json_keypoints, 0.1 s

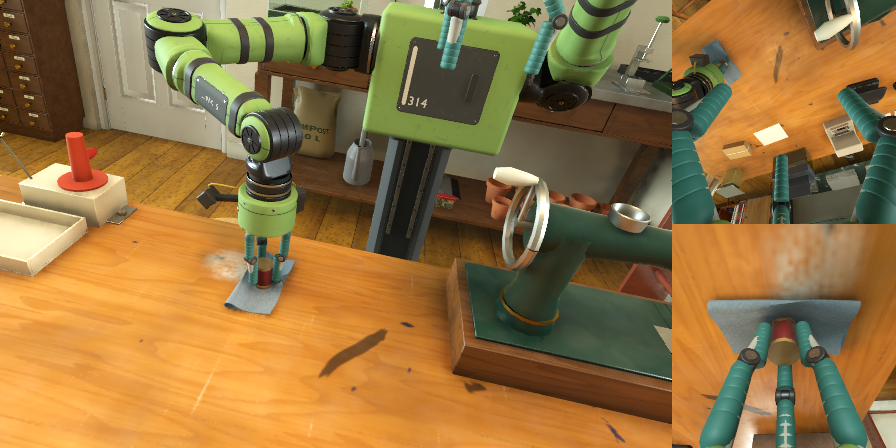R 434 -233 28, 0 0 -100, -88 -47 0, 28. L 477 -14 392, 0 0 -100, 0 100 0, 102. Camera 954 -86 472, -84 -7 -53, -17 98 13
{"right": {"points": [433.5, -232.3, 148.3, 454.7, -221.3, 28.3, 412.5, -244.0, 28.3]}, "left": {"points": [476.6, -14.3, 512.1, 476.6, 46.6, 392.1, 476.6, -75.4, 392.2]}}

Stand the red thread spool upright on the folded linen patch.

{"right": {"points": [433.7, -232.2, 148.2, 463.2, -216.8, 28.1, 404.1, -248.5, 28.3]}, "left": {"points": [476.8, -14.4, 512.1, 476.8, 46.4, 392.0, 476.8, -75.6, 392.2]}}
